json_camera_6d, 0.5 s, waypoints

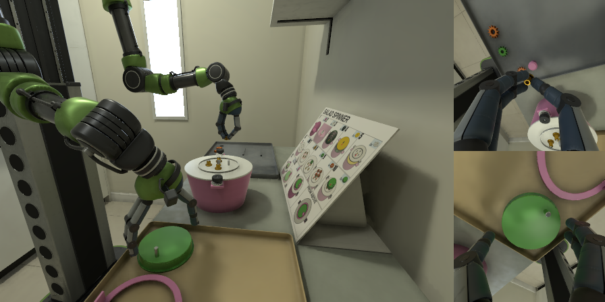R -128 168 433, 1 96 29, -81 18 -56, 116, tips 0 -67 145, 12 66 147, -12 66 147. L 2 -64 832, -11 93 36, 82 29 -49, 3, tips 0 11 145, 12 -9 146, -12 -9 146. Base. Camera 336, -1 -96 -29
{"right": {"position": [-0.128, 0.168, 0.433], "rotation": [0.590, 0.226, -0.775, -0.807, 0.180, -0.562], "gripper": 0.116, "thumb": [0.000, -0.067, 0.145], "index": [0.012, 0.066, 0.147], "middle": [-0.012, 0.066, 0.147]}, "left": {"position": [0.002, -0.064, 0.832], "rotation": [0.562, -0.245, 0.790, 0.820, 0.290, -0.493], "gripper": 0.003, "thumb": [0.000, 0.011, 0.145], "index": [0.012, -0.009, 0.146], "middle": [-0.012, -0.009, 0.146]}, "base": [0.000, 0.000, 0.000]}

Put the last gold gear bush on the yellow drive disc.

{"right": {"position": [-0.128, 0.168, 0.433], "rotation": [0.590, 0.227, -0.775, -0.807, 0.180, -0.562], "gripper": 0.116, "thumb": [0.000, -0.067, 0.145], "index": [0.012, 0.065, 0.147], "middle": [-0.012, 0.065, 0.147]}, "left": {"position": [-0.004, -0.022, 0.651], "rotation": [0.808, -0.170, 0.565, 0.585, 0.358, -0.728], "gripper": 0.000, "thumb": [0.000, 0.008, 0.144], "index": [0.012, -0.008, 0.146], "middle": [-0.012, -0.007, 0.145]}, "base": [0.000, 0.000, 0.000]}
